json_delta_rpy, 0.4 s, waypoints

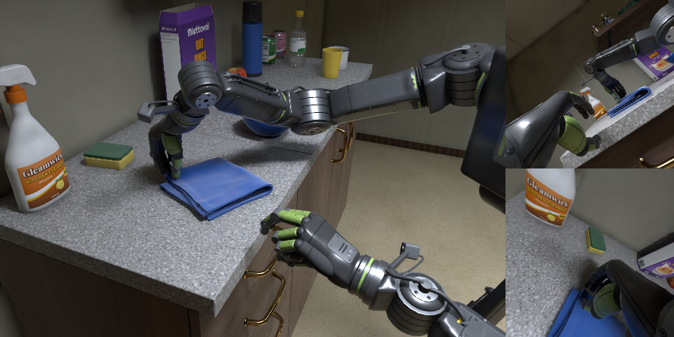R 602 -401 38, -1 4 -100, 43 -90 -5, 20, tips 15 30 125, 21 64 125, 4 65 125, -13 63 121, -27 65 109. L 483 -125 26, 52 -71 -48, -29 39 -88, 39, tips 14 -20 124, 24 -74 125, 6 -74 125, -10 -40 66, -21 -39 59. Camera 709 340 453, -32 -81 -49, -93 36 0

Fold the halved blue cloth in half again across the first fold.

{"right": {"position": {"x": 0.4, "y": -3.1, "z": 28.1}, "rotation": {"roll": -0.6, "pitch": 0.0, "yaw": 1.0}, "grip": 0.40, "thumb": {"thumb_x": 0.0, "thumb_y": -12.4, "thumb_z": -0.2}, "index": {"index_x": 0.1, "index_y": 11.3, "index_z": 0.0}, "middle": {"middle_x": 0.0, "middle_y": 10.8, "middle_z": 0.0}, "ring": {"ring_x": -0.1, "ring_y": 12.7, "ring_z": 0.4}, "little": {"little_x": 0.0, "little_y": 13.9, "little_z": 0.0}}, "left": {"position": {"x": -0.2, "y": 0.1, "z": 0.1}, "thumb": {"thumb_x": 0.1, "thumb_y": 0.3, "thumb_z": 0.0}, "index": {"index_x": 0.0, "index_y": 0.6, "index_z": 0.0}, "middle": {"middle_x": 0.6, "middle_y": 0.6, "middle_z": -0.1}, "ring": {"ring_x": -0.1, "ring_y": 0.1, "ring_z": -0.1}, "little": {"little_x": 0.6, "little_y": -0.2, "little_z": -0.2}}}
